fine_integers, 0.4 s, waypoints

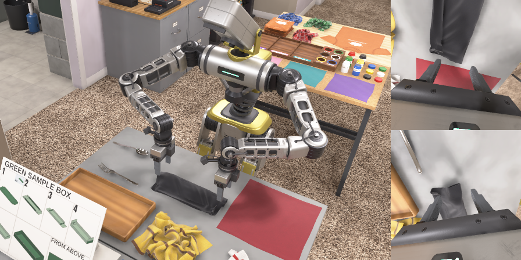R 442 -102 887, -1 0 -100, -100 -6 1, 70. L 434 166 887, -1 0 -100, -100 -6 1, 69. Base. Camera 1433 566 1952, -71 -38 -59, -50 86 5
44239,-10219,88687,22846,-21528,-82,6984,43358,16560,88718,22798,-21564,-98,6939,0,0,0

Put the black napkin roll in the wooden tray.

44272,-9955,87983,22872,-21492,-85,6140,43307,16203,87962,22825,-21531,-105,6090,-52,-6,4
